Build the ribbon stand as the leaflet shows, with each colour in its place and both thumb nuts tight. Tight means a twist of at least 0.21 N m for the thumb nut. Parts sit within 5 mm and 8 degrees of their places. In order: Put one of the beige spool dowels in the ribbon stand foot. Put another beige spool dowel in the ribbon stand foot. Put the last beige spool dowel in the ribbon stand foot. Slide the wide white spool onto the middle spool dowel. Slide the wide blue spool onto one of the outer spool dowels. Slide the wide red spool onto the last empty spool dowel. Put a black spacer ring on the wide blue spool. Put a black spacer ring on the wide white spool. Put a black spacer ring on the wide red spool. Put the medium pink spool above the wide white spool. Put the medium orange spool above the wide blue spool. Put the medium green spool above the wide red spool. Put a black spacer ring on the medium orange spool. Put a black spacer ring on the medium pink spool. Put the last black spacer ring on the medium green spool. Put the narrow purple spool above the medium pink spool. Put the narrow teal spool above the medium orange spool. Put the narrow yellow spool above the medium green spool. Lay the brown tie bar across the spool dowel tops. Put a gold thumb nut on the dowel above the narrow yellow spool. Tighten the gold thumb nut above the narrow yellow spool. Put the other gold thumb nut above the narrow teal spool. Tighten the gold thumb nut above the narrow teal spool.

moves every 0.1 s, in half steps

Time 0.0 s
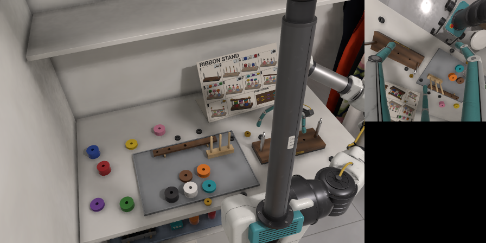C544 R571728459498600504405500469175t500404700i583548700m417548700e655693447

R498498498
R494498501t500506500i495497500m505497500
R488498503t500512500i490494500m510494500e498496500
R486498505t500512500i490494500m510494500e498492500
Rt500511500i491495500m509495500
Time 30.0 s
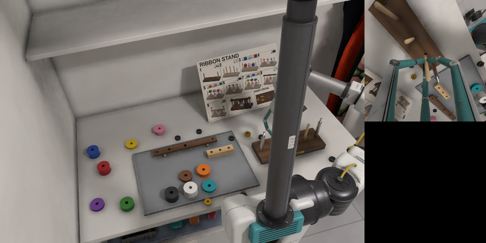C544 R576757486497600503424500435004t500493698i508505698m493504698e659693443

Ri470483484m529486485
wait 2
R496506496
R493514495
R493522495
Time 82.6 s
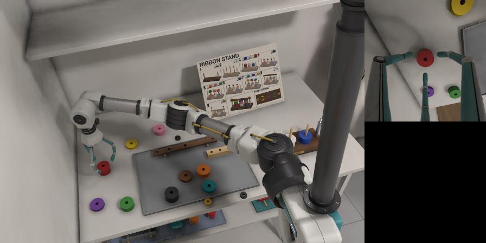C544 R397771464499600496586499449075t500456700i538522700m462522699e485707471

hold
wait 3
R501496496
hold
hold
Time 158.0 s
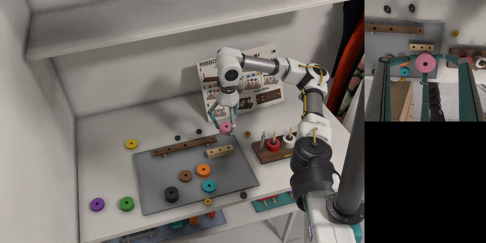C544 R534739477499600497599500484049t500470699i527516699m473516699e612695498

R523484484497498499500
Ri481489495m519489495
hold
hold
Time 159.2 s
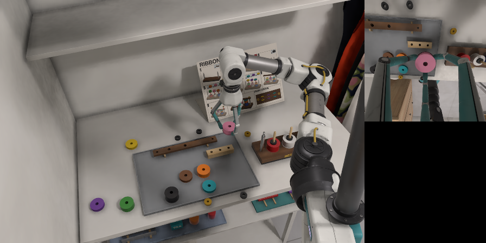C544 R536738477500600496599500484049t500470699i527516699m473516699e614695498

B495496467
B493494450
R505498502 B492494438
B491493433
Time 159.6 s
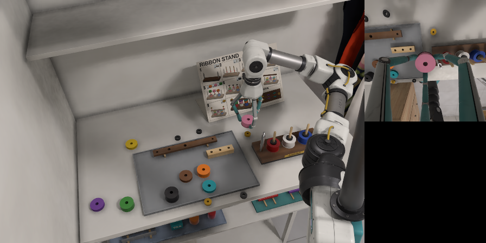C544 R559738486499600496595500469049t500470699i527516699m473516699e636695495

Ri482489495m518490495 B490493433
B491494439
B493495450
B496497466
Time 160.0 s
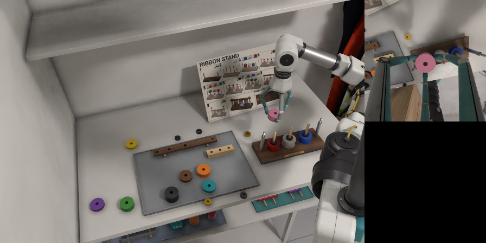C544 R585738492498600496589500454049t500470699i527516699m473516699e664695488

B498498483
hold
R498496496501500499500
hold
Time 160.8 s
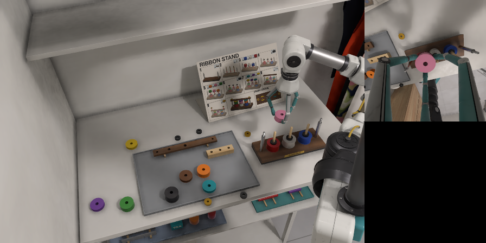C544 R591739489499600496589500454049t500470699i527516699m473516699e671694484

R566514428500488500500e584450412
R559512432500488500500
R548510444
R535506461
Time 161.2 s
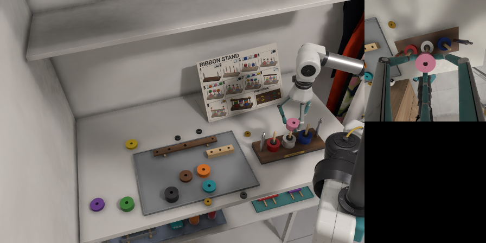C544 R600742479499600497591500459049t500470699i527516699m473516699e683687471

R524504475e530486460
R512500487e519478471
R505498491e512474479
R503498494
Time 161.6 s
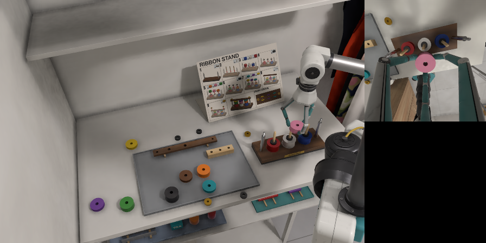C544 R603742477499600496591500459049t500470699i527516699m473516699e686684466

hold
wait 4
R501496496
R503496497
hold
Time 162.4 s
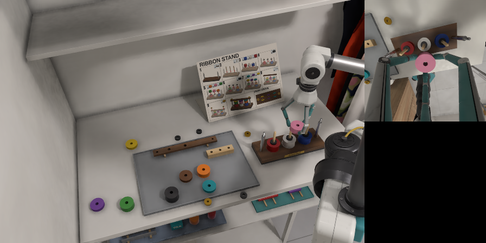C544 R603742477499600496591500459049t500470699i527516699m473516699e687683465

hold
hold
R496498513
R492498528
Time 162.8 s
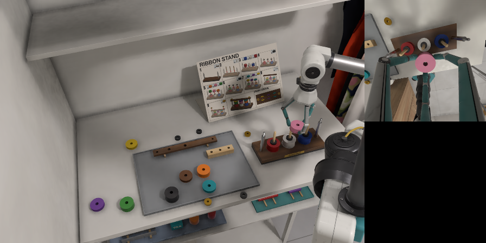C544 R603742478499600496591500459049t500470699i527516699m473516699e687683465

R491502538
R491504538
R493510527
R495514517
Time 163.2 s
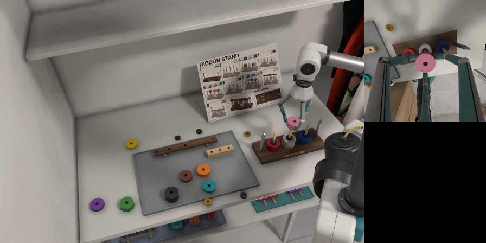C544 R601744484499600496591499459049t500470699i527516699m473516699e685683468

R497518509
R499520504
R500520500
R500518497
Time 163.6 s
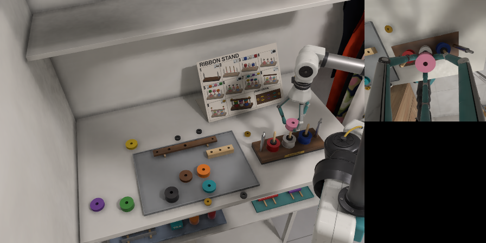C544 R601747485499600496591499459049t500470699i527516699m473516699e685683468

hold
hold
hold
hold
R500514497
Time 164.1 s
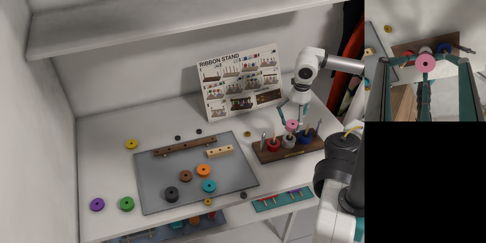C544 R601749485499600496591500459049t500470699i527516699m473516699e685683468

R500532497
R500552497
R501562496e504508496
R500558497
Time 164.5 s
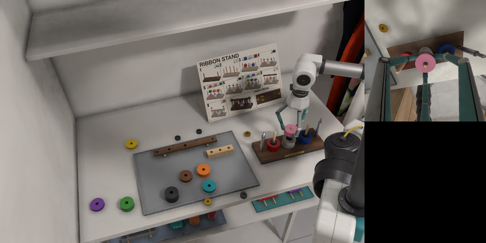C544 R601757485499600496591499459049t500470699i527516699m473516699e685683468

R500548497t500509498i486491496m514492496
R500532497t500503500i495497499m505497499
Rt500499500i501500500m499500500
R500506497t500499500i501501500m499501500
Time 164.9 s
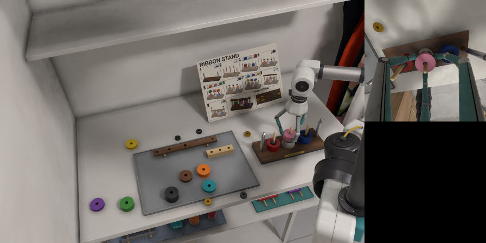C544 R601763485499600496591499459052t500468699i528517699m472516699e685684468

R500500497t500499500i501501500m499501500
Rt500498500i502501500m498501500
Rt500494500i505503500m495503500
Rt500493500i506503500m493504500
Rt500494500
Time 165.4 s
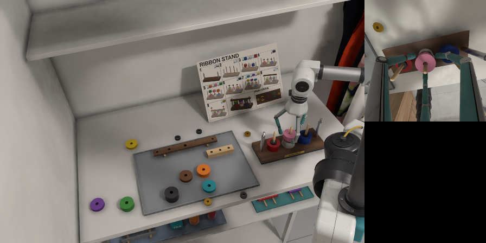C544 R601763485499600496591500459064t500462699i533520699m467519699e685684468

hold
R500494497i501501500
R500492497
R500472497
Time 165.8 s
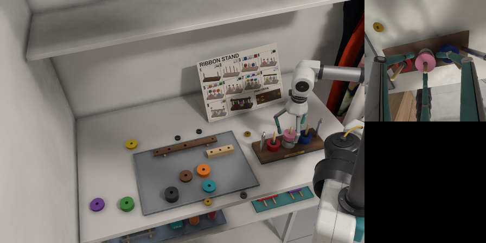C544 R601763485499600496591500459069t500459699i535521699m464521699e685684468

R500444497
R496412496500504500500
R487392490500508500500e489502514
R461398482500510500500
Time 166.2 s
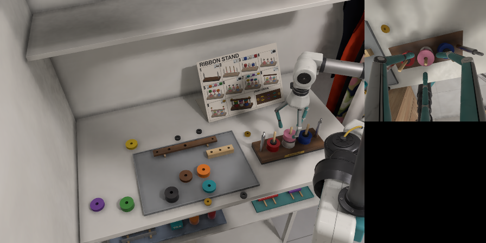C544 R600751485499600496591500457069t500459699i535521699m464521699e684683468

R424426472500512500500
R393456464500512500500
R375474457499512499500
R369482455500512500500
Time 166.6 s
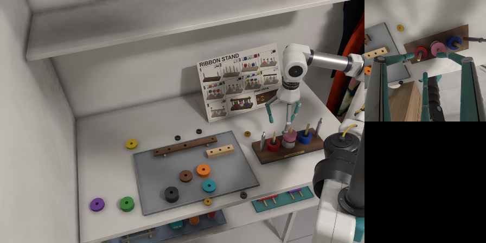C544 R585742480498600497587500452070t500459699i535521699m464521699e670686483

R370484453500514500500
R370486453500514500500
R370486453500514500500e322564576
R369486452500512500500t500497500i503501500m497501500
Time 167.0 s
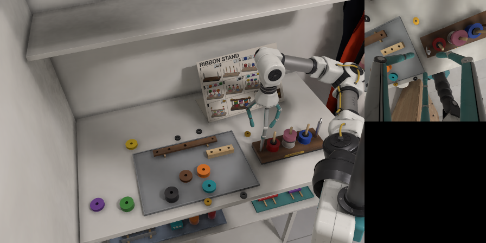C544 R563740472498600496583499445070t500459699i535521699m464521699e641698500

R369484452501512501500e331526537
R370484453500512500500e348500523
R372482455501512501500e363472510
R372482455501512501500e378456503
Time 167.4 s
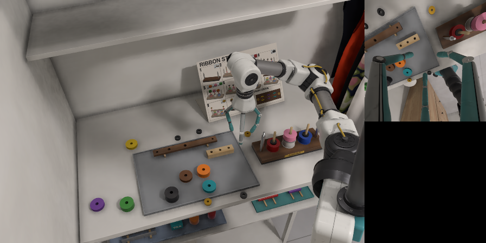C544 R541737465499600496579499439075t500456699i538522699m462522699e612700505

R370482453501512501500e384442494
R370482453500512503500e388430484
R370484453500514503500e392428477
R383500457500514503500e405450475
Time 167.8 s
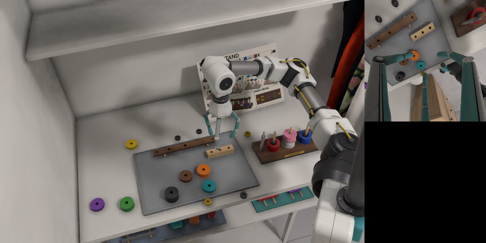C544 R519735458498600497575499434075t500456699i538522699m462522699e591689503

R403530465500514503500e423482479
R433568477500512503500e455516490
R466600487500512503500e486540500
R487620493500512503500e507550507
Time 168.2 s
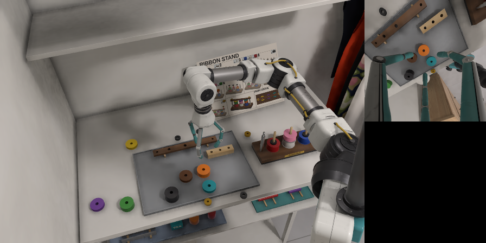C544 R505744453498600497570499428075t500456699i538522699m462522699e581688500

R498628496501512501500
R503620497501510501500
R503602497500508500500
R501572499
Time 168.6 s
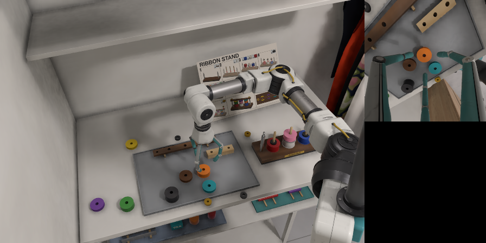C544 R505764453498600497565500424075t500456699i538522699m462522699e582696501

R501546499
R501524499
R501512499
R500504497
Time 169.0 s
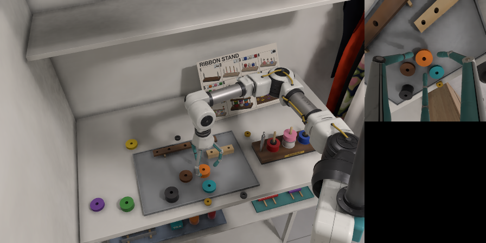C544 R505770453498600497564499423075t500456699i538522699m462522699e582699501

R500502497
hold
hold
hold
R497510500
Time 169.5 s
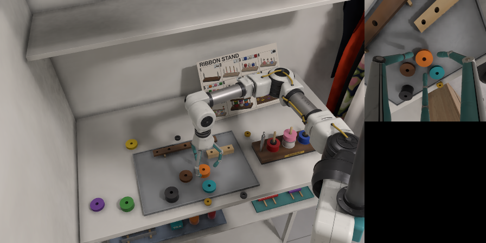C544 R505771453497600497564499423075t500456699i538522699m462522699e582699501

R496522502
R496532502
R499534501
R500526500
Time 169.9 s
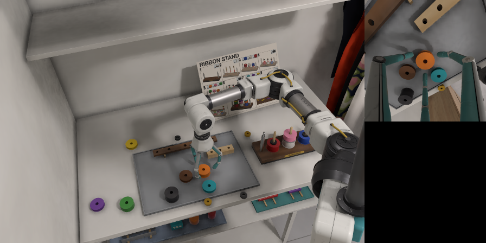C544 R504775454498600497564499423075t500456699i538522699m462522699e582701501

R500516497
R500508497
hold
hold
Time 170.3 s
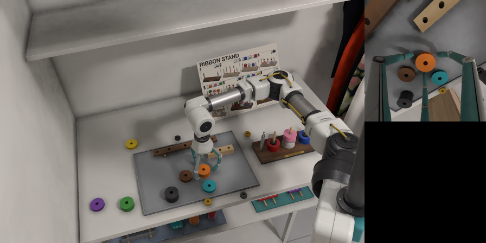C544 R504778454497600497564499423075t500456699i538522699m462522699e582702501

hold
R503500497t500502500i498499500m502499500
R503502497t500508500i493496500m507496500
Rt500511500i490494500m510494500
Rt500501500i499499500m502499500
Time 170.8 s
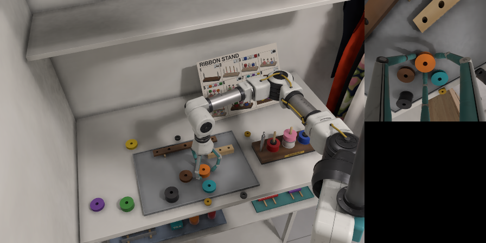C544 R504779454497600497564499423057t500465699i530517699m469517699e582702501

Rt500506499i491495498m509495498
Rt500502500i498499500m502499500
R500490497t500504501i497498501m503499501
R501480499t500503500i495497500m505497500
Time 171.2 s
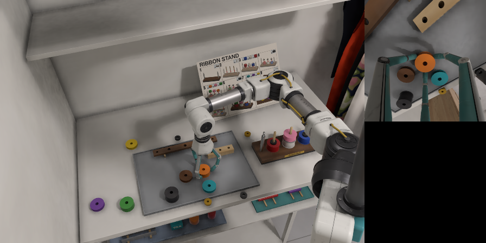C544 R504778454497600497564499423053t500467699i528516699m472516700e582702501

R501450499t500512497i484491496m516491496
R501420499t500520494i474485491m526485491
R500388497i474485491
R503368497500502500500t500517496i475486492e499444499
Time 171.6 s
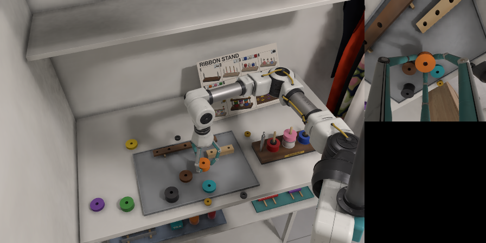C544 R504765454497600497564500423049t500469698i527515699m474516699e582699501

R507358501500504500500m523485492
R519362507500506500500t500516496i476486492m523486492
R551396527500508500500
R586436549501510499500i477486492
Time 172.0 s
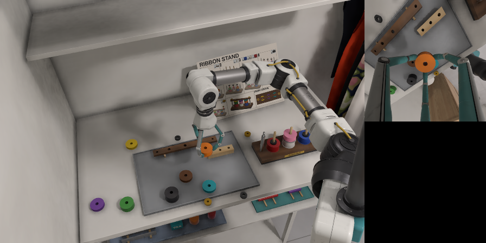C544 R506746456497600497562500422049t500469698i526515699m474516699e584689502

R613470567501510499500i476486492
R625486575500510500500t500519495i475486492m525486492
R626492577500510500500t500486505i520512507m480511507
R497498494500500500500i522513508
